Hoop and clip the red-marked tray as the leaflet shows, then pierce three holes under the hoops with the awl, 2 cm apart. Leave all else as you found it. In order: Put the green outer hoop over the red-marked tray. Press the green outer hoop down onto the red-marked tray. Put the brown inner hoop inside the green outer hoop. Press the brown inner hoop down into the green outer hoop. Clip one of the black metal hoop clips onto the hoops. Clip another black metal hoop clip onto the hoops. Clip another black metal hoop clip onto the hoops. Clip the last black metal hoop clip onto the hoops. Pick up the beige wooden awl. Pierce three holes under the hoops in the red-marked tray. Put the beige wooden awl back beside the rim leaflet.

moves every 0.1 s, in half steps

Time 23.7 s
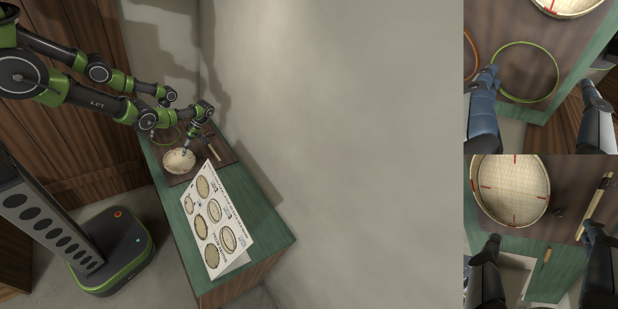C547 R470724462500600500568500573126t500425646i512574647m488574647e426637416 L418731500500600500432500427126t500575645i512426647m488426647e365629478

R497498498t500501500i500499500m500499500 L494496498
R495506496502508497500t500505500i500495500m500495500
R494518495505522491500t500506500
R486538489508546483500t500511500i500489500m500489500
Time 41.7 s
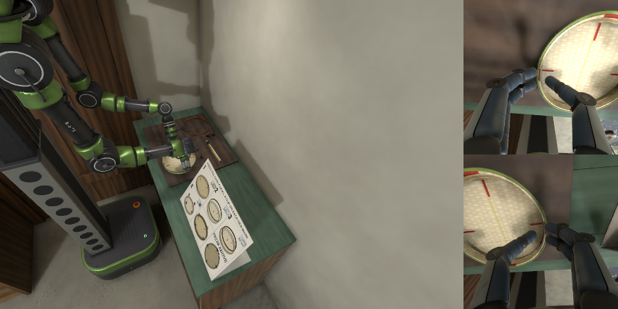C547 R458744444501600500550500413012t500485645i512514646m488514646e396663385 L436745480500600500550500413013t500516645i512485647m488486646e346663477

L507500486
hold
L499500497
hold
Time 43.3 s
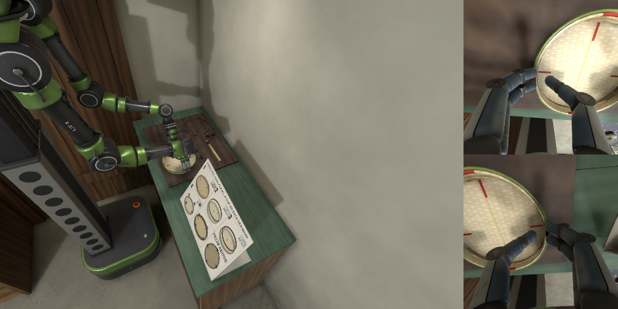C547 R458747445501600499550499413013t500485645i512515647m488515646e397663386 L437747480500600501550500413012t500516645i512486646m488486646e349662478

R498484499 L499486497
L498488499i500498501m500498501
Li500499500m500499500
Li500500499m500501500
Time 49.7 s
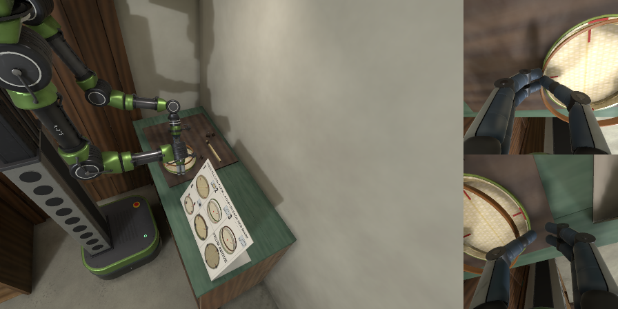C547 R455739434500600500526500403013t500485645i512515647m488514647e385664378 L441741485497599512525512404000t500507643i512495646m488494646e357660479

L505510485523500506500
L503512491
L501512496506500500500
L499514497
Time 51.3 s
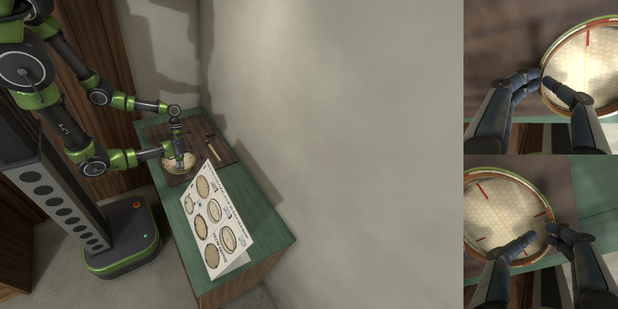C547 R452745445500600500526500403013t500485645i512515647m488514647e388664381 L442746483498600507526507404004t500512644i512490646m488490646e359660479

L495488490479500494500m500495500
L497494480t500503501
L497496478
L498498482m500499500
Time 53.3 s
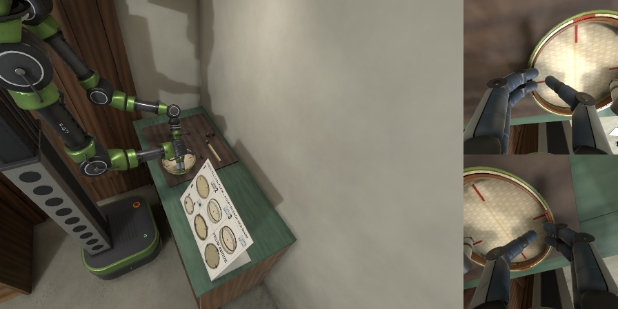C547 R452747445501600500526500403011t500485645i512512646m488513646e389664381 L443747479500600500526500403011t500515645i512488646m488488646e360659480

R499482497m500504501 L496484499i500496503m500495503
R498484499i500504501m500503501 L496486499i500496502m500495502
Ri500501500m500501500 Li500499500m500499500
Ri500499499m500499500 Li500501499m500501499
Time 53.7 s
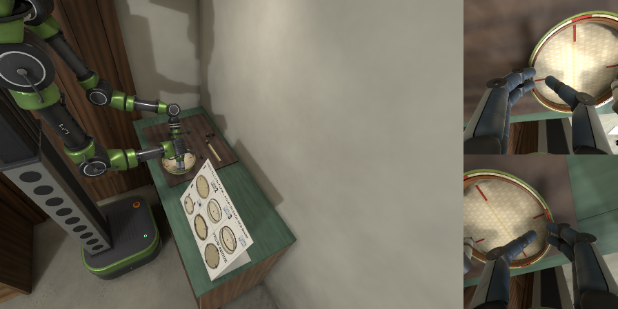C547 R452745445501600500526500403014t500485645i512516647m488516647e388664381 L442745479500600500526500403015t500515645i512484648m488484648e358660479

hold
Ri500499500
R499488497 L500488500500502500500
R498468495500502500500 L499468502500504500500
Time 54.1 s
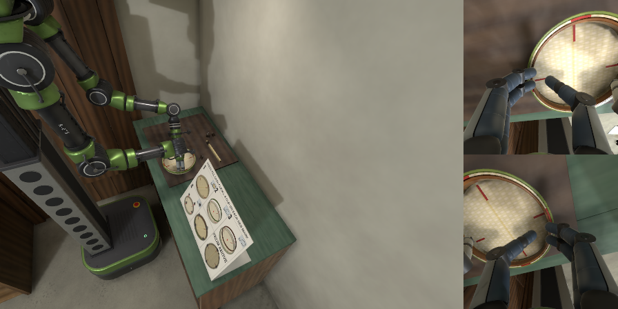C547 R452744445500600500526500403013t500485645i512515647m488515647e388664381 L443744479500600500525500403014t500515645i512485647m488485647e358660479

R499448478500506500500 L504456508500518500500t500501501
R499436455500514500500 L514454516500540500500
R502426429500522500500 L527458527502566501500t500502500i500499499m500499499
R505416404500530500500 L536458536502588501500i500499500
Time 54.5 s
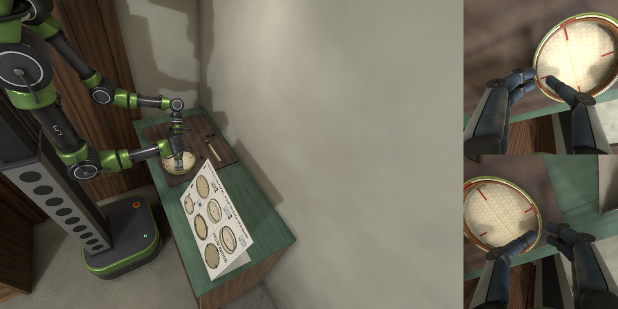C547 R453733437501600500517500402013t500485645i512515647m488515647e383665377 L445737482501600501501501400015t500517646i512485647m488485647e362659480

R509408388500536500500 L542456543502602501500t500502500i500497500m500497500
R509404380500538500500 L544454544500610500500i500498500m500498500
R506402377498540499500 L544452544499612502500t500502500i500497500m500497500
R504400376498540499500 L543452545501612503500
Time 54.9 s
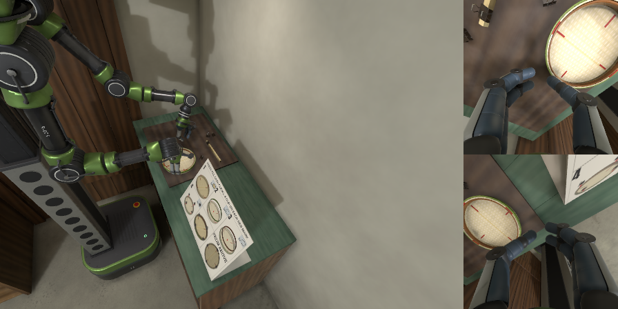C547 R454718417501600501496501400013t500485645i512515647m488515647e372664373 L453730489501600501443501418019t500519646i512482647m488482646e379650485

R504400376498540499500 L543452545502612501500t500502500i500498500m500498500
R506400377498540499500 L542450543502614501500t500502500
R506402377497538501500 L542450543503614499500t500502500i500498500m500498500
R508402379497538501500 L542450543503614497500t500502500
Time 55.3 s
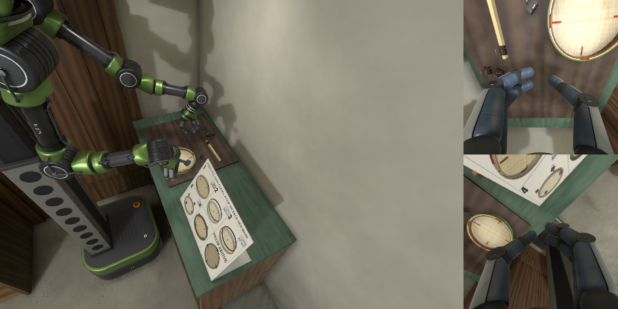C547 R456701397501600501474501403013t500485645i512515647m488515647e366663375 L461723497503600500405503469023t500521646i512480647m488480646e395637486

R505414393497534501500 L543452545504612495500t500502500i500497500m500497500
R503432416497528501500 L543452545503612497500t500502500i500498500
R499456444497518501500 L543452545503614499500t500502500i500498500
L542452543503614499500
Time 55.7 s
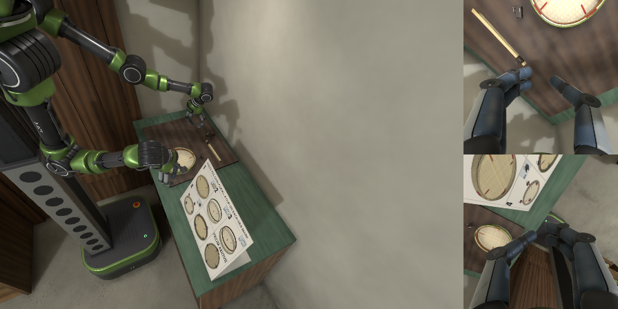C547 R456691384500600500460500408013t500485645i512515647m488515647e368663378 L468715504504600499405505532028t500523646i512478647m488478646e401630486

R498490489 L542452543503614499500
L541452545503614503500
L541452547503614503500
L543452545503614503500
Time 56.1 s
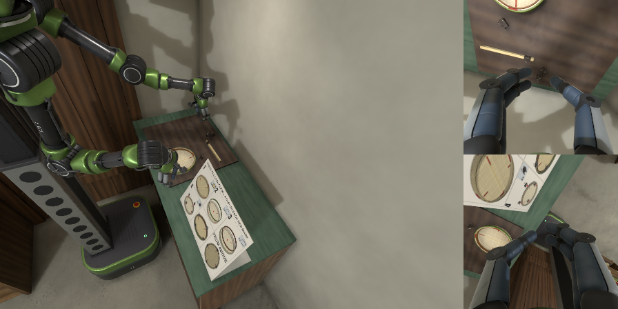C547 R456690383500600500459500409013t500485645i512515647m488515647e368663379 L476707511502600497444504583029t500524646i512478647m488478646e402630485

L543454545502612501500
L543454545501610498500
L537458543501598498500
L528468534501578498500
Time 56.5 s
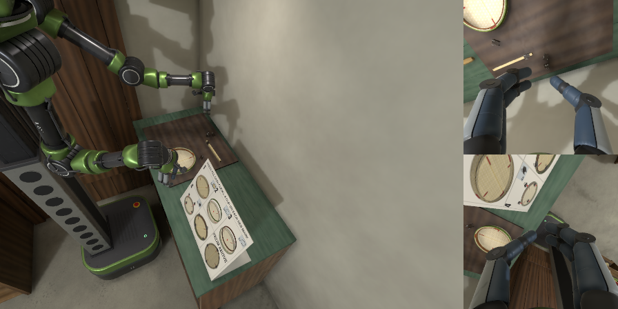C547 R456690383500600500459500409013t500485645i512515647m488515647e368663379 L483700518499600496501504600029t500524646i512478647m488478646e399633486

L517478523501552498500
hold
hold
hold
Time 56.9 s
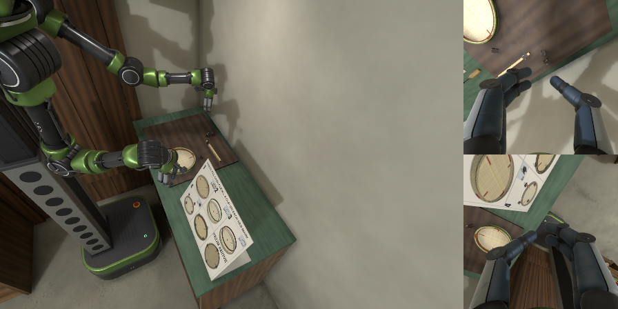C547 R456690383500600500459500409013t500485645i512515647m488515647e368663379 L485698520499600497517504598029t500524646i512478647m488478646e398634488

hold
hold
hold
hold
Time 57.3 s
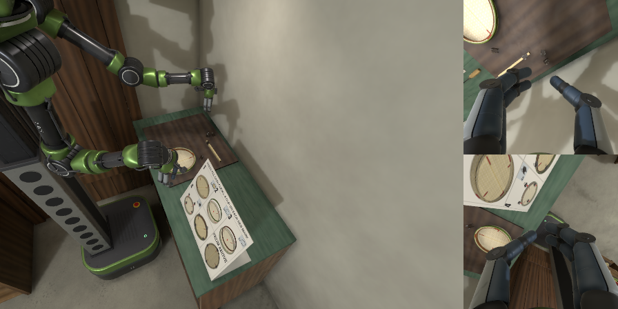C547 R456690383500600500459500409013t500485645i512515647m488515647e368663379 L485699520499600497517503598029t500524646i512478647m488478646e397634488

R497498501
L496498499
hold
hold
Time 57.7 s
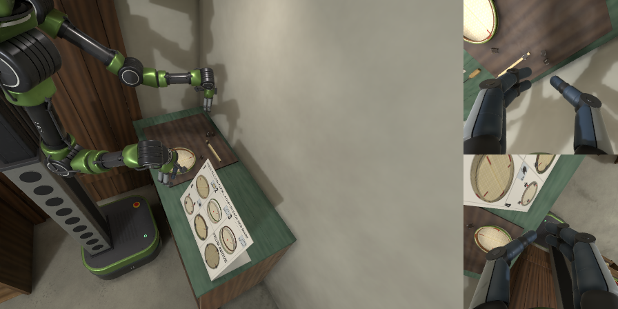C547 R456690383500600500459500409013t500485645i512515647m488515647e368663379 L485699520499600497517503598029t500524646i512478647m488478646e397634487

hold
R496502501 L496502501
R496510501e500510500 L496510501e502508501
R496522501e500524500 L496522501e502522501
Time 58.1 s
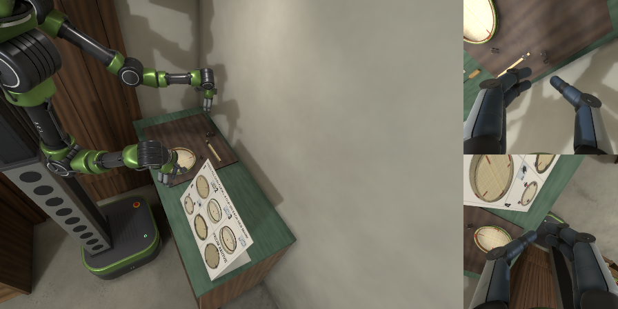C547 R456691383500600500459500409013t500485645i512515647m488515647e368664379 L485700520499600497517503598029t500524646i512478647m488478646e397635487

R498536499e503540499 L497536501e504536501
R498550499e500550500 L498550499e504544501
R500562500e498552499 L498562499e504548501
R497562501e497552501 L498560499e504548501
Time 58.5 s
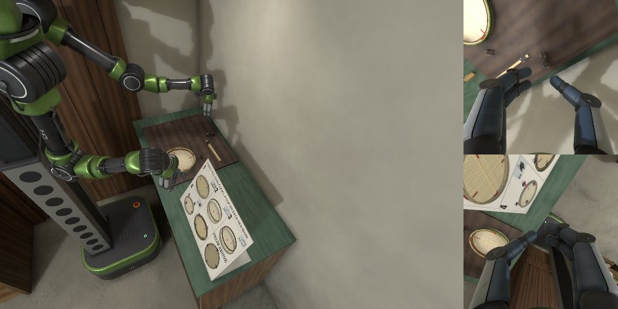C547 R456700383500600500459500409013t500485645i512515647m488515647e368671379 L485708520499600496517504598029t500524646i512478647m488478646e397642487

R497558501e498552499 L497556501e504548501
R498552499e500552500 L497552501e504550501
R498548499e502554501 L496550501e502550501
R498550499e502554501 L496550501e502550501
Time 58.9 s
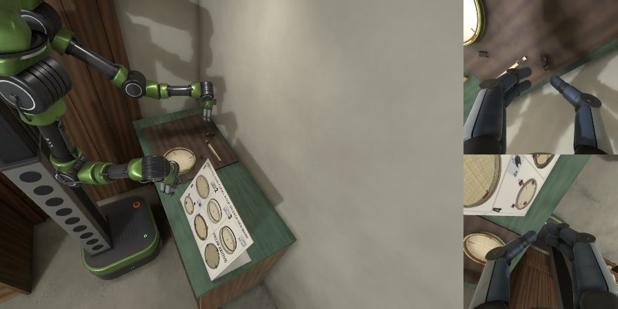C547 R456709383500600500459500409013t500485645i512515647m488515647e367679379 L485717520499600497517503598029t500524646i512478647m488478646e397650487

R498548499e502554501 L498548499e502550501
R497552501e500554500 L498550499e504550501
R497552501e500554500 L498552499e504550501
R497552501e500554500 L496552499e502550501
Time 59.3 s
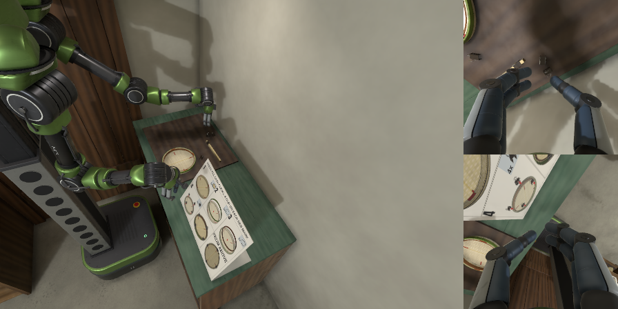C547 R456718383500600500459500409013t500485645i512515647m488515647e367688379 L485726520499600497517504598029t500524646i512478647m488478646e397659487

R498552499e500554500 L497552501e502550501
R498550499e502554501 L497550501e502552501
R498552499e502554501 L497552501e502552501
R498552499e502554501 L498552499e502552501
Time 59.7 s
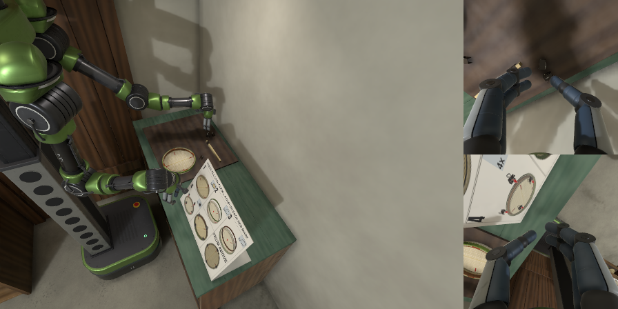C547 R456727383500600500459500409013t500485645i512515647m488515647e367697379 L485735520499600497517503598029t500524646i512478647m488478646e397668488

R498552499e502554501 L496550499e502552501
R498546499e503554499 L496546499e502552501
R497538501e504554499 L497538501e502552501
R497524501e504540499 L497526501e502538501
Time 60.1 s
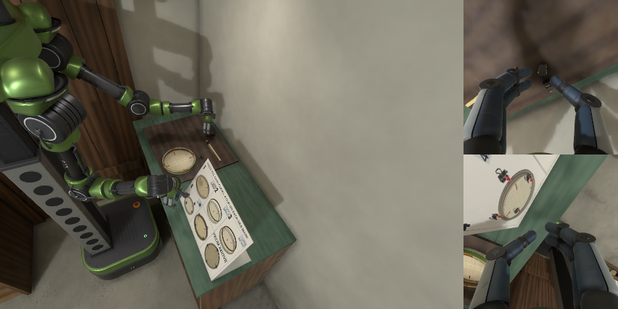C547 R456734383500600500459500409013t500485645i512515647m488515647e368706379 L485743520499600497517503598029t500524646i512478647m488478646e397677487

hold
hold
hold
hold
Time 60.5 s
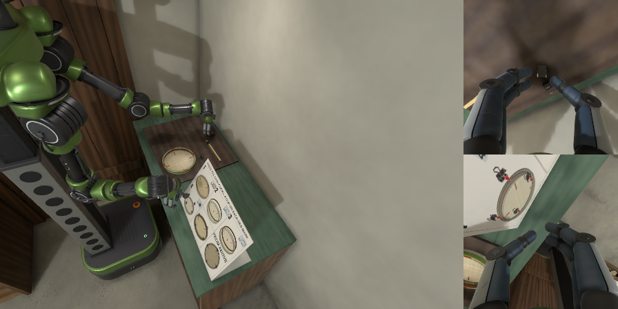C547 R456735383500600500459500409013t500485645i512515647m488515647e368708379 L485743520499600497517503598029t500524646i512478647m488478646e397679487

L498516499500496500500
L498532499500492500500
L498546499500490500500
L497546501500490500500t500496500i500505500m500504500
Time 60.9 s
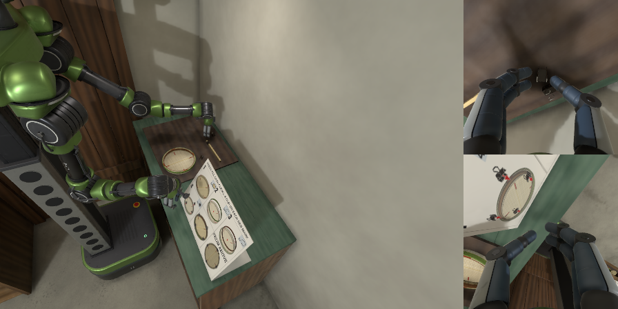C547 R456735383500600500459500409013t500485645i512515647m488515647e368708379 L485749520499600496513504599029t500524646i512478647m488478646e399678488

R498500499 L497534501t500495500m500505500
L496522501t500495500i500505500
L496510499501498498500t500495500i500505500m500505500
Lt500495500i500505500m500505500
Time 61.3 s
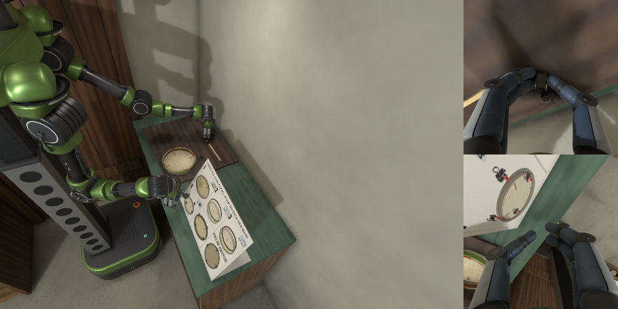C547 R456735383500600500459500409013t500485645i512515647m488515647e368708379 L485753520500600497511503599018t500518646i512484647m488483646e400676488

Lt500495500i500505500m500505500
L498496499t500491497i500507498m500506498
L498474499t500482491i500514494m500513494
L497448497t500478488i500517492m500516492
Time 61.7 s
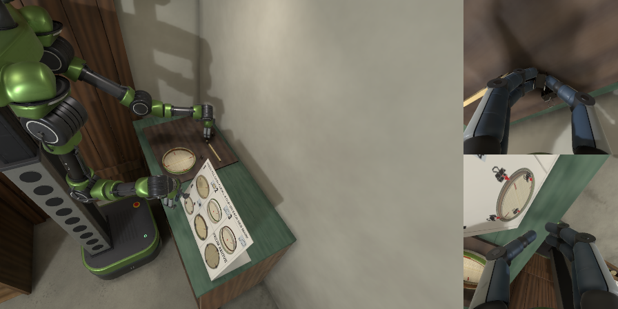C547 R456735383500600500459500409013t500485645i512515647m488515647e368708379 L485751520500600497511503599010t500514644i512486647m488486646e400676488

L486428486500506500500t500482491i500515493m500514494
L469428468497512501500i500516493m500516494
L445448435497524501500t500480491i500519492m500518493
L423472406495536502500t500479490i500520491m500519492
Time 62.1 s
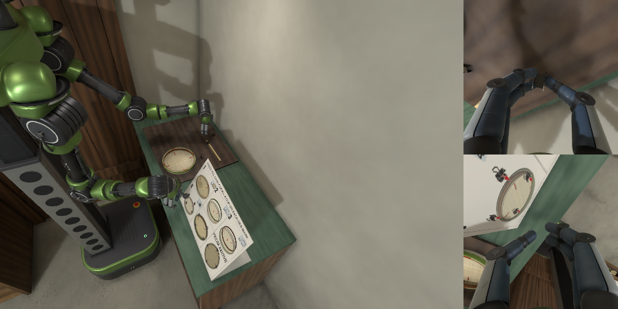C547 R456735383500600500459500409013t500485645i512515647m488515647e368708379 L480740514500600496519504598010t500513644i512486646m488486646e393684485

L407490386495544502500
L400496377495548502500t500480490i500519491
L398500371495548502500m500518492
L398502370494550504500
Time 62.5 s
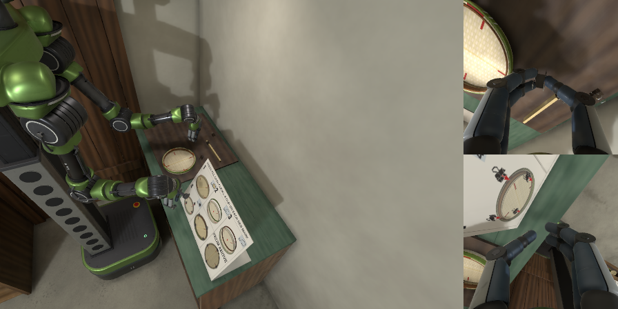C547 R456735383500600500459500409013t500485645i512515647m488515647e368708379 L464740494497600494544506590010t500513644i512487646m488486646e375698477

L398502371494550504500
L400500372494550504500
L400500372494550504500
L400500372494550506500
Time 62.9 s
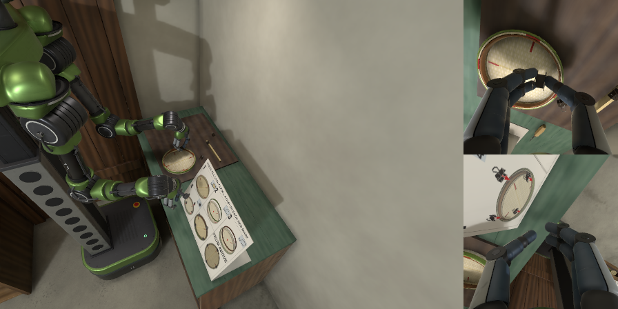C547 R456735383500600500459500409013t500485645i512515647m488515647e368708379 L448740473494600493567510574010t500513644i512487646m488486646e358705472

L403504375494548506500
L409506386496544505500t500481491
L431518413496534505500
L455526441497522503500
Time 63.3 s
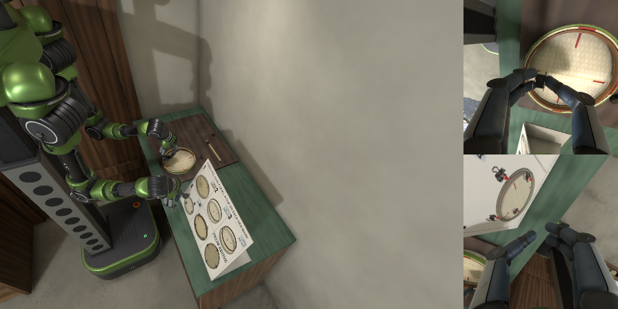C547 R456735383500600500459500409013t500485645i512515647m488515647e368708379 L434741455489599493582513556010t500513644i512487646m488486646e346708470

L477526470
L488516485
hold
hold
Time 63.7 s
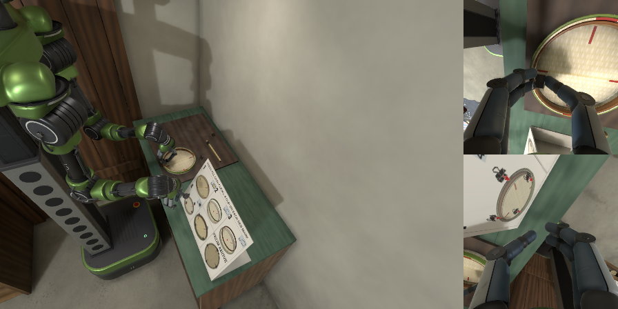C547 R456735383500600499459500409013t500485645i512515647m488515647e368708379 L432744453488599493583514553010t500513644i512487646m488486646e343708470

hold
hold
L486502491500498500500
L477506481500494500500
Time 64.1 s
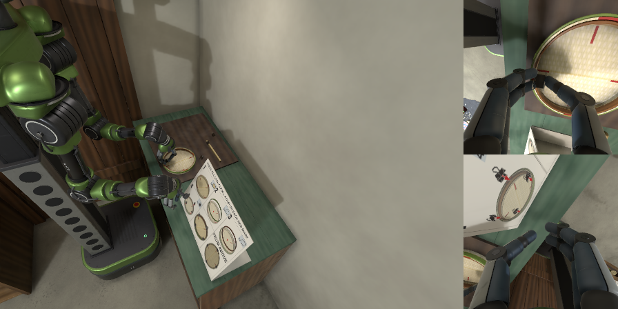C547 R456735383500600500459500409013t500485645i512515647m488515647e368708379 L431744452488599493583514554010t500513644i512487646m488486646e343708470

L473508480
L479508486
L488510493
L495510496
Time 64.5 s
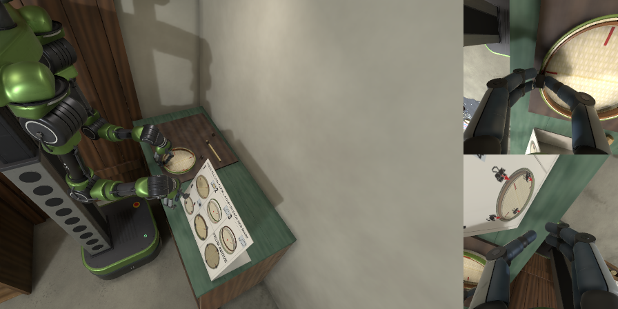C547 R456735383500600500459500409013t500485645i512515647m488515647e368708379 L428746449489599493582514556010t500513644i512487646m488486646e341709470

L498514499
L498516499
L498520499
L498520499
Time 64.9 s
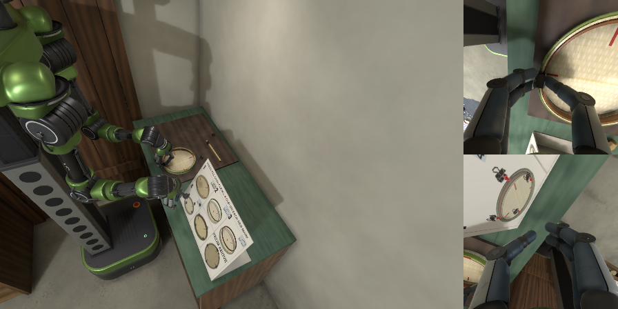C547 R456735383500600500459500409013t500485645i512515647m488515647e368708379 L428749449488599492582514556010t500513644i512487646m488486646e340709470

L498520499
L497516501
L497514501t500482492m500519491
L497512501
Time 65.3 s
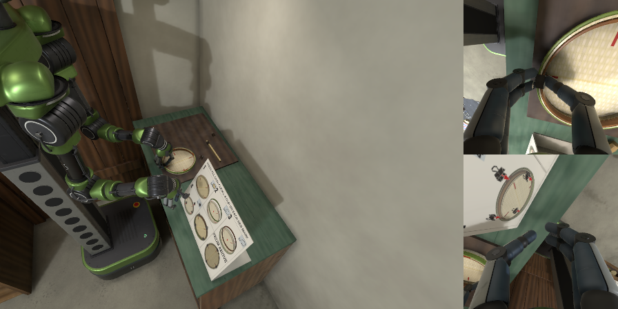C547 R456735383500600500459500409013t500485645i512515647m488515647e368708379 L428750449489599492582514556009t500513644i512487646m488486646e340709470

L497500501t500480491i500521491m500520491
L496490501t500479490i500521490m500521490
L496486501t500478490i500522490m500522490
L497486501m500521490
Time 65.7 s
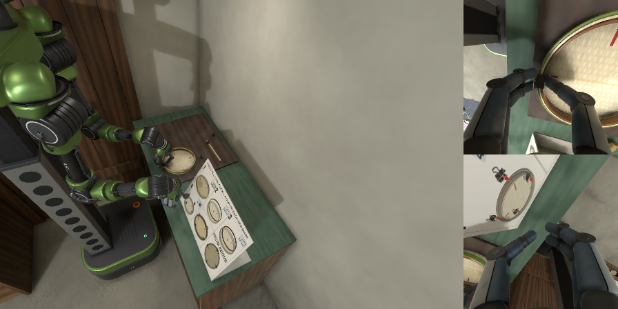C547 R456736383500600500459500409013t500485645i512515647m488515647e368708379 L428749449488599492582514556009t500513644i512487646m488487646e340709470

L498488499i500521490
L498492499t500479490i500520491m500520491
hold
Lt500480491i500519492m500519492
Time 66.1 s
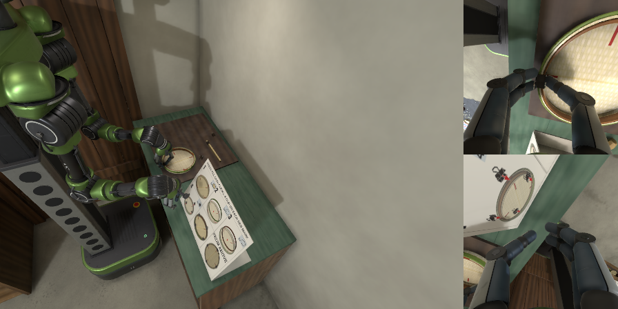C547 R456735383500600500459500409013t500485645i512515647m488515647e368708379 L428748449488599492582514556010t500514644i512487646m488487645e340709470

Li500518492m500518492
hold
Lt500481491m500517492
hold
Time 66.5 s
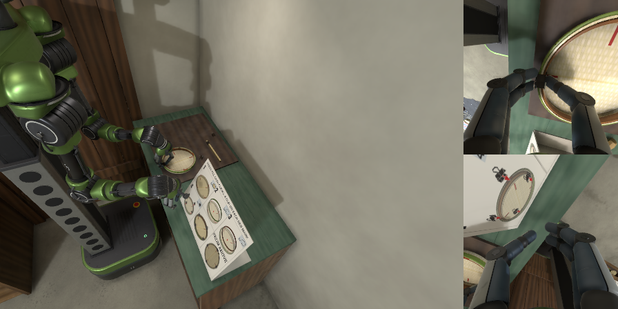C547 R456735383500600500459500409013t500485645i512515647m488515647e368708379 L428748449488599492582514556010t500514645i512487646m488487646e340709470

L497502501t500482492i500517493m500517493
L497506501
L497510501t500491497i500509497m500509497
Lt500500499i500501500m500501500
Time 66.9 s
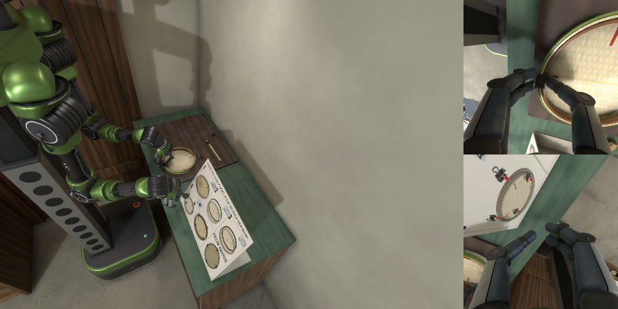C547 R456735383500600500459500409013t500485645i512515647m488515647e368708379 L428749449488599492582514556011t500514645i512487646m488487646e340709470

L496506501t500502500i500499500m500499500
Lt500502500i500497500m500497500
L497486501t500503500i500496499m500496499
L498458499t500503500
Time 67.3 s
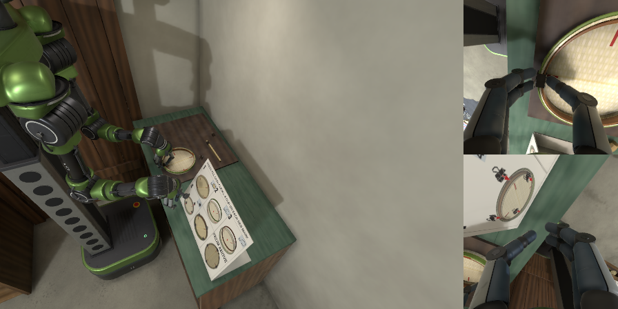C547 R456735383500600500459500409013t500485645i512515647m488515647e368708379 L428748449488599492582514556017t500518645i512484646m488484646e340709470

L511442510i500497500
L530444528501500498500t500502500i500497500m500498500
L557462555501502496500t500503501i500497501m500497501
L586480580503504497500m500497501
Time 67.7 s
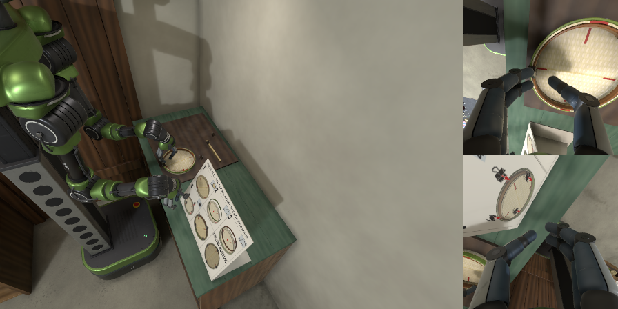C547 R456735383500600500459500409013t500485645i512515647m488515647e368708379 L434740454490599493582513555023t500521645i512481646m488481646e344708469

L606492600504504495500i500497501m500497501
L616496608504504495500t500502500i500498500
L617498612505504493500i500498500m500498500
L617498612505504493500
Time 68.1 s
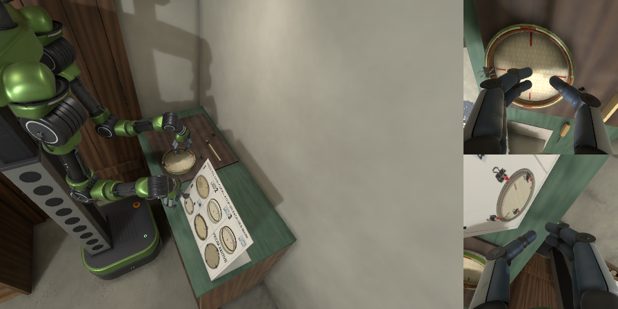C547 R456735383500600500459500409013t500485645i512515647m488515647e368708379 L453740472491599495584510553027t500523646i512478647m488479646e358705471

L618498615505504493500m500499500
L620498616505506493500
L619500613503506492500
L615500610503504491500
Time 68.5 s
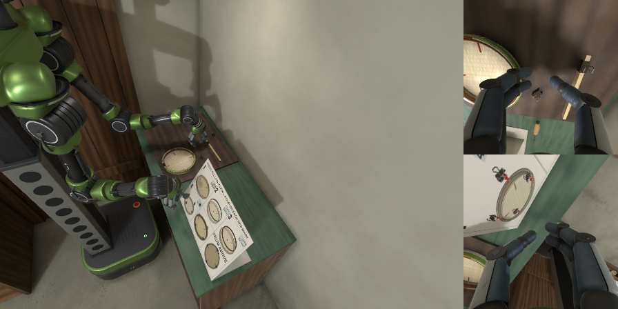C547 R456735383500600500459500409013t500485645i512515647m488515647e368708379 L473740491494600497586507551028t500523646i512478647m488478646e375698476

L599502596503504492500
L574510571
L545512546504502495500
L522510523
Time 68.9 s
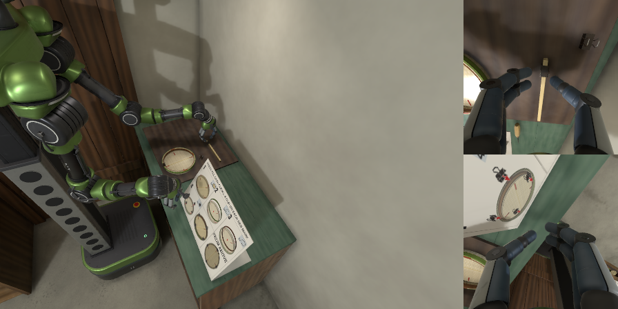C547 R456735383500600500459500409013t500485645i512515647m488515647e368708379 L486742502496600498587505550028t500523646i512478647m488478646e387690482

L507504509
L501502503501500498500
hold
hold
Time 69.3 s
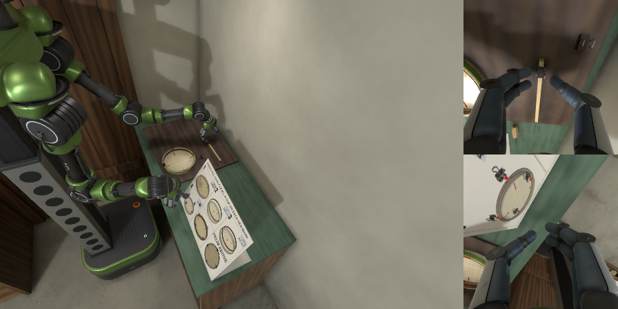C547 R456735383500600500459500409013t500485645i512515647m488515647e368708379 L486742503497600499587503550028t500523646i512478647m488478646e387689482

hold
hold
L495516496
L496534494
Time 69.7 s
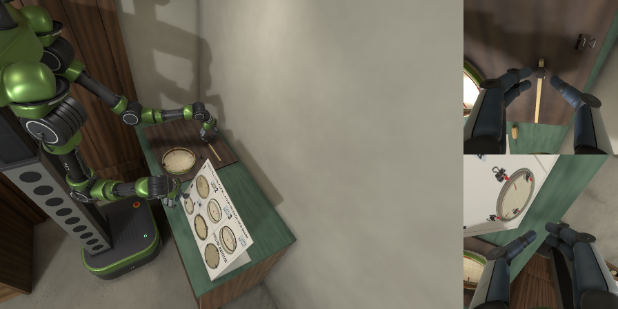C547 R456735383500600500459500409013t500485645i512515647m488515647e368708379 L486744503497600499587503550028t500523646i512478647m488478646e387689482

L496548494
L497548497t500496500i500504500m500504500
L498536499t500495500i500505500
L498520499t500495500i500505500m500505500
